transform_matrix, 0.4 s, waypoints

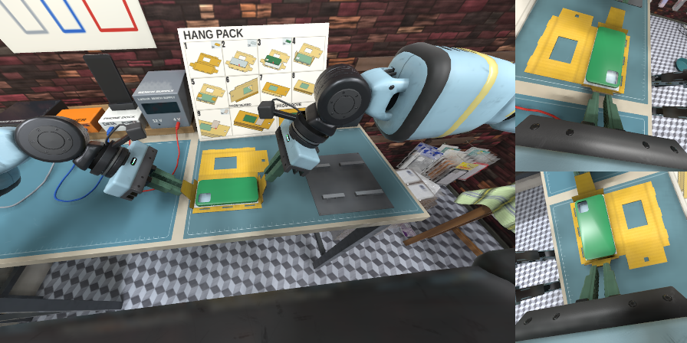R 446 -64 70, 1 45 -89, 100 -2 0, 10. L 450 159 41, -1 -62 -78, -100 2 0, 10. Base. Head -6 52. Camera 207 -8 388, 61 -7 -79, -11 -99 0
right matrix: 0.018 1.000 0.012 0.446 0.894 -0.022 0.448 -0.064 0.448 0.002 -0.894 0.070; gripper: 0.010
left matrix: -0.016 -1.000 -0.008 0.450 -0.785 0.018 -0.620 0.159 0.620 -0.004 -0.785 0.041; gripper: 0.010
base: 0.000 0.000 0.000
head: -0.106 0.906

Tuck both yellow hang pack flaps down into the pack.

right matrix: 0.017 1.000 0.014 0.446 0.794 -0.022 0.607 -0.073 0.607 0.001 -0.794 0.048
left matrix: -0.016 -1.000 -0.009 0.450 -0.785 0.018 -0.619 0.159 0.619 -0.003 -0.785 0.041
